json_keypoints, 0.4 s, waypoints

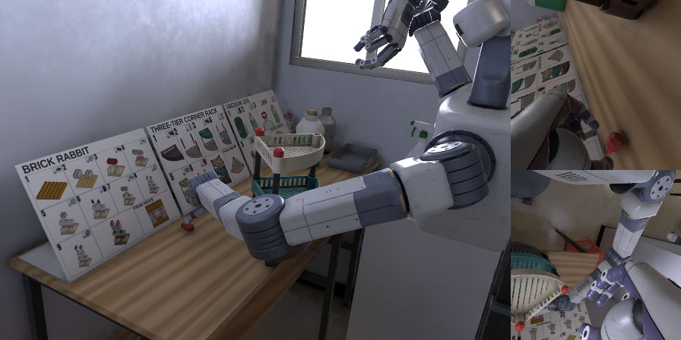R 317 25 558, 79 -2 -61, -47 62 -63, 30, tips 15 24 124, 24 69 125, 6 70 125, -10 40 66, -22 39 60. L 726 88 48, 62 2 -79, -3 100 0, 24, tips 15 -20 124, 15 -74 125, 6 -43 74, -10 -40 66, -22 -39 60. Camera 32 1022 659, 44 -82 -36, -87 -49 6
{"right": {"points": [221.3, 27.5, 631.2, 328.3, 9.5, 574.0, 304.7, 40.9, 542.3], "thumb": [14.9, 24.1, 124.4], "index": [24.0, 69.4, 125.4], "middle": [5.9, 69.6, 125.3], "ring": [-10.1, 40.2, 66.2], "little": [-21.5, 38.6, 60.0]}, "left": {"points": [652.2, 85.6, 142.3, 725.4, 110.1, 47.8, 726.7, 66.2, 47.7], "thumb": [14.7, -19.9, 124.3], "index": [15.4, -74.4, 125.4], "middle": [6.2, -43.3, 74.2], "ring": [-9.9, -40.1, 65.8], "little": [-21.6, -38.9, 59.8]}}

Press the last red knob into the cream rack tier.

{"right": {"points": [221.9, 27.5, 631.2, 328.9, 9.5, 574.0, 305.3, 40.9, 542.3], "thumb": [14.9, 24.2, 124.4], "middle": [5.9, 70.4, 125.5], "ring": [-10.2, 40.4, 66.5], "little": [-21.3, 38.6, 60.1]}, "left": {"points": [659.6, 84.0, 112.1, 731.9, 109.5, 17.2, 734.1, 65.8, 17.2], "thumb": [15.1, -19.6, 124.4], "index": [15.7, -74.6, 125.1], "middle": [6.4, -43.3, 73.9], "ring": [-9.9, -40.1, 65.9], "little": [-21.4, -38.9, 59.9]}}
